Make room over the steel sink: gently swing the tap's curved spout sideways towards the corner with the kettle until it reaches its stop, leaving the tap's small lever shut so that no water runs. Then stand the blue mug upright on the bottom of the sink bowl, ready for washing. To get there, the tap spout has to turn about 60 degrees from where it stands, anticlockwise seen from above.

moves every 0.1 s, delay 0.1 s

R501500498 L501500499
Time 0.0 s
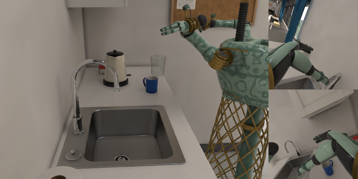C522 R589566657466527410406482530080t513490603i518589604m503590605e679564677 L527546524404528504507510599081t513510603i518411604m503411605e568559594

L500500498501500501500
R501500499 L499500495504500503500
L496500491509499507500
L493499486515498512500
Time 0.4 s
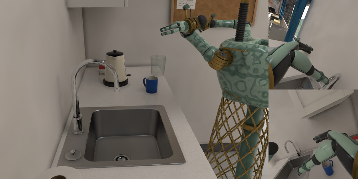C522 R590566657466526410406482530080t513490603i518589604m503590605e679564677 L526545523403524505506506600081t513510603i518411604m503411605e568558593

L490500480521497517500
L488502474528497522500
L487504470534496526500
L487507466540496530500
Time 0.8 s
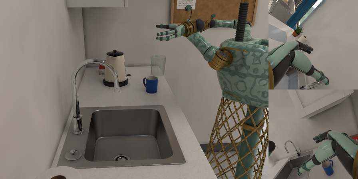C522 R589566657466526410406482530080t513490603i518589604m503590605e679564677 L521545514400494504506470595081t513510603i518411604m503411605e566555588

L488513463546495535500e493492477
L489521460552494538500e492493475
L489530460558493540500e495492473
L490539463563492543500e497492472
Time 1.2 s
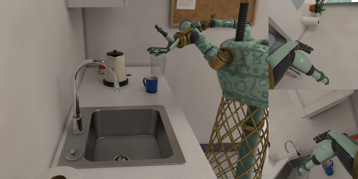C522 R589566657466527410406482530080t513490603i518589604m503590605e679564677 L515550496417450474531421553081t513510603i518411604m503411605e564550577

L490548469566491545500e498494471
L489555478569490545500e499495470
L488560488570489544500e501496470
L485561500570488543500e501498471
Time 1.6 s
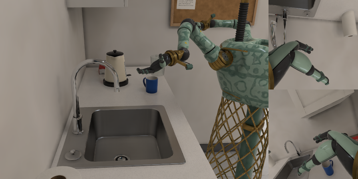C522 R589566656466527410406482530080t513490603i518589604m503590605e679564677 L511573482459467415581444482081t513510603i518411604m503411605e562547563

L483559511569488542500e502500472
L482554521566487539500e502501474
L481546528563486534500e502502477
L481536532558487530500e503503480
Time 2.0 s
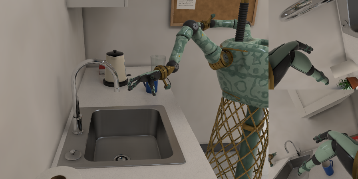C522 R589566656466527410406482530080t513490603i518589604m503590605e679564677 L503601488475545414596526486081t513510603i518411604m503411605e563547550

L483526533550488526500e502504482
L485518530542489520500e502504485
L488512525534492515500e501504488
L492507519525494511500e500503492
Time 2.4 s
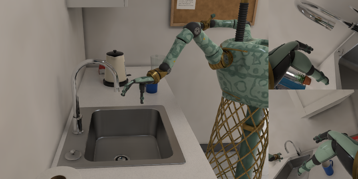C522 R589566657466527410406482530080t513490603i518589604m503590605e679564677 L494613504464583458579551534081t513510603i518411604m503411605e564548542

L496503511515496507500e499502496
L500501504506499503500
hold
hold
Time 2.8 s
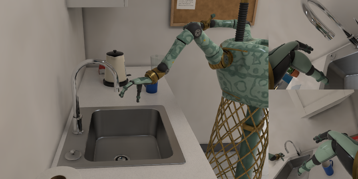C522 R589566656466527410406482530080t513490603i518589604m503590605e679564677 L492615508458587473573550547081t513510603i518411604m503411605e564549540

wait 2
L502499500
L503499500
hold
L503499500
hold
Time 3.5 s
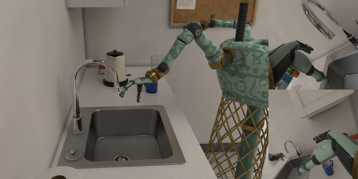C522 R589566657466527410406482530080t513490603i518589604m503590605e679564677 L492615508458587473573550547081t513510603i518411604m503411605e564549539

hold
L491501504e489505512
L482502510500499500500e482510523
L487502518e486507525
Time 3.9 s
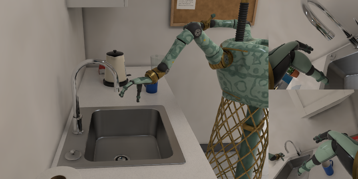C522 R589566656466527410406482530080t513490603i518589604m503590605e679564677 L491615509458587473573550547081t513510603i518411604m503411605e563549541

L496500524e493501523
L501499525500501501500e497499520
L502500525500502501500
L499499526500502501500
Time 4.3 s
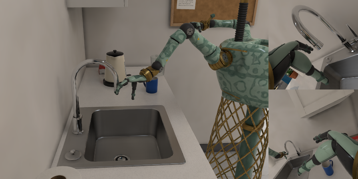C522 R589566657466527410406482530080t513490603i518589604m503590605e679564677 L486616519458586472572550547081t513510603i518411604m503411605e559550551

L496500527
L494500528500501501500
L491500529500502501500
L489500528
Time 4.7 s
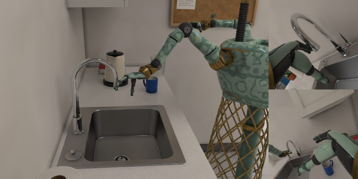C522 R590566656466527410406482530080t513490603i518589604m503590605e679564677 L485616530456586473572551546081t513510603i517411604m503411605e558551561

L488500525499502501500
L486500524e495511518
L485500522i501499500e495513516
L484500521500502501500
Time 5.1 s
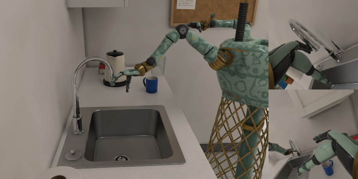C522 R589566657466527410406482530080t513490603i518589604m503590605e679564677 L479616543455585473573553544081t513510603i517411604m503411605e557555570

L482500521
L480500520
L479500518500502501500
L479500515
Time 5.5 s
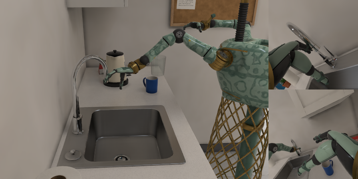C522 R589566657466527410406482530080t513490603i518589604m503590605e679564677 L470616552454585473573553542081t513510603i518411604m503411605e554562576

L481500511500501501500
L485500508
L490499505500501501500
L493499503
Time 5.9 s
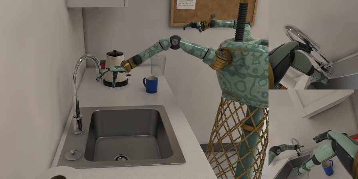C522 R589566657466527410406482530080t513490603i518589604m503590605e680564677 L461616559453584474573554541081t513510603i518411604m503411605e550570574

L496499502500501500500
hold
L499501502i502496499
L499501502499501500500
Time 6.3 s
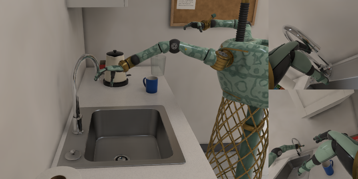C522 R590565656466527410406482530080t513490603i518589604m503590605e679564677 L458616559452584475573554541081t513510603i517413605m503411605e548573572

hold
Li503495498
L502500502500501499500
L515500506502503498500i504494498
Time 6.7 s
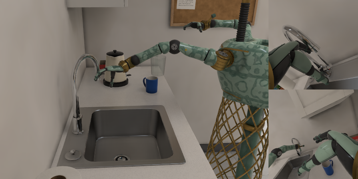C522 R590566657466527410406482530080t513490603i518589604m503590605e679564677 L458616559452584474573555541081t513510603i516413605m503411605e548574572

L530499510503506498500
L542498517505507497500
L549498523507507496500
L547501530507507496500i501502501
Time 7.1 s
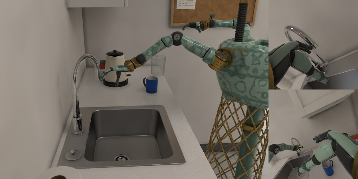C522 R588566657466527410406483530080t513490603i518589604m503590605e679564677 L468617564452586483578551538081t513510603i519407603m503410605e556562580

L541506535507507496500i498503501
L535509536508507496500i498503501
L532509538508507495500
L531509540507508495500
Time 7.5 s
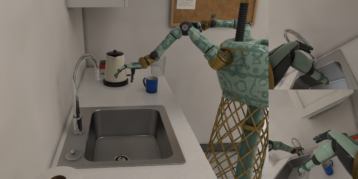C522 R590566657466526410406482530080t513490603i518589604m503590605e680564677 L486618581455589497584543534081t513510603i519410604m503410605e565552583

L532509542507508496500i500501500
L533508543508508496500
L533507542508508496500
L532507541508508496500
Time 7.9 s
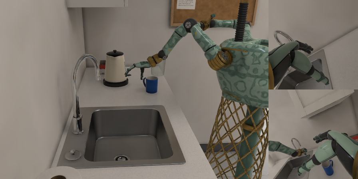C522 R589566657466527410406482530080t513490603i518589604m503590605e679564677 L499622601461591512590534528081t513510603i518411604m503411605e572549587

L532508541508508496500
L532508541508508496500
L531508541508508496500
L530509540508508496500e501506508
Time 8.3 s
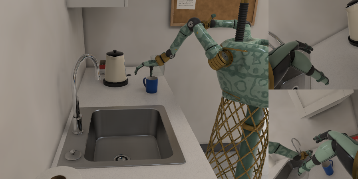C522 R590566657466526410406482530080t513490603i518589604m503590605e680564677 L514625620468591526594527520081t513510603i518411604m503411605e577549592

L530508539507508496500e497507506
L526506535507507497500e499508507
L522506529506506497500e495509506
L515504518504505498500e493507502
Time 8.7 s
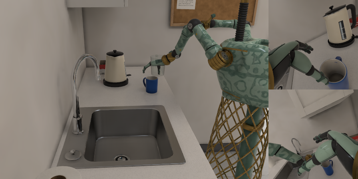C522 R590566657466526410406482530080t513490603i518589604m503590605e679564677 L526628639476589539597520512081t513510603i518411604m503411605e578552595

L506501505502502499500e495504500
hold
hold
hold
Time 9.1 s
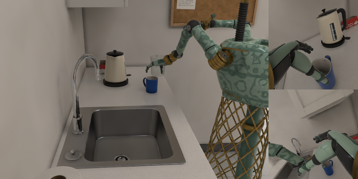C522 R590566657466526410406482530080t513490603i518589604m503590605e679564677 L530629644480588542598518509081t513510603i518411604m503411605e577553595

hold
hold
L499501497
hold
hold
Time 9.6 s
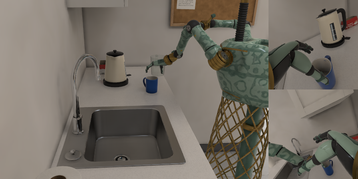C522 R590566657466526410406482530080t513490603i518589604m503590605e680564677 L530629644480588542598518509081t513510603i518411604m503411605e576553595

hold
Lt500501500i500498500
Lt500506498i500492497m500495498
Lt500513493i500485492m500489494
Lt499517489i499483488m500482488
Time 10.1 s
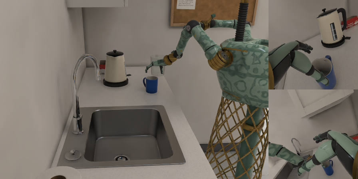C522 R590566657466526410406482530080t513490603i518589604m503590605e680564677 L530629643480588542598518509081t513513602i518406602m503408604e576553595

Lt499515489m500487490
Lt499510492i500491492m500491493
Lt499505495i500495495m500494495
hold
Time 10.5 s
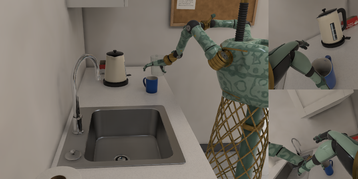C522 R590566657466526410406482530080t513490603i518589604m503590605e680564677 L530629643480588542598518509081t512530591i518391592m503393594e576553595

Lt501500499i500501501m500499500
L499509499t501496503i500507505m500505504
L497523500501500501500m500505504
L497530500t501496504i500506504m500506504
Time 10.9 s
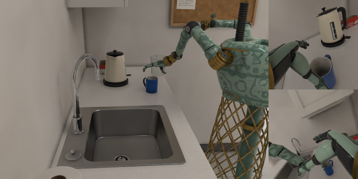C522 R590566657466526410406482530080t513490603i518589604m503590605e680564677 L530632644479588543598518509081t512529591i518393593m503393594e575554596

L499529499
L500524498500499500500t500498502
L501519498t500498502
L501511497t500500499i500501501
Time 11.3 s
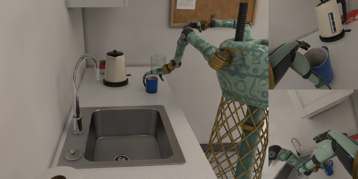C522 R589566657466526410406482530080t513490603i518589604m503590605e679564677 L529645644479588543598519510081t513526594i518398596m503397597e571564600

L501504497t500496502i500505503m500503502
Lt500499500i500501500m501500500
Lt500495503i500503501m500501500
Lt500503498i500499499m500500501
Lt500497502i500508505m500509506
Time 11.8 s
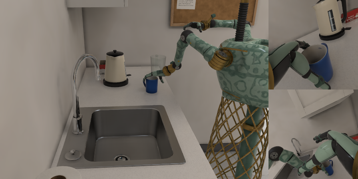C522 R590566657466526410406482530080t513490603i518589604m503590605e680564677 L529647644479588543598519510081t513523596i517400597m504398597e571566601

Lt500491505i500508506m500511507
Lt500490506i500509506m500512506
Lt500492505i500496497m500512503
Lt500494503m500511501
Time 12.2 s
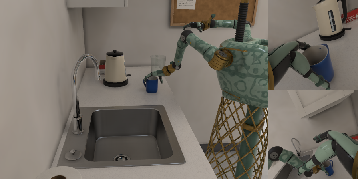C522 R589566657466526410406482530080t513490603i518589604m503590605e680564677 L529646644478588543598519510081t513516600i518404601m504408604e571566601

Lt500495502i500495496m500507500
Lt500490502m500500501
Lt500490502m500498501
hold
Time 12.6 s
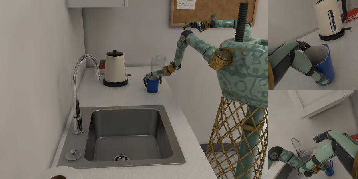C522 R590566657466526410406482530080t513490603i518589604m503590605e680564677 L529647644479588543598519510081t513509603i518399597m504416605e571566601

Lt500497501
Lt500499500
Lt500499500
Lt500488501i500506503m500504500
Lt501475500i499513505m500508500
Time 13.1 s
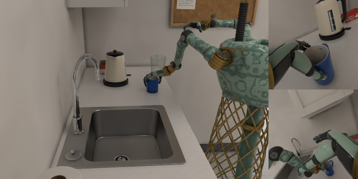C522 R590566657466526410406482530080t513490603i518589604m503590605e680564677 L529646644479588543598519510081t513502604i518399597m504414605e571566601

Lt502465497i499519506m500512500
Li499515504m500514500
Lt501469496i500514504m501517500
hold
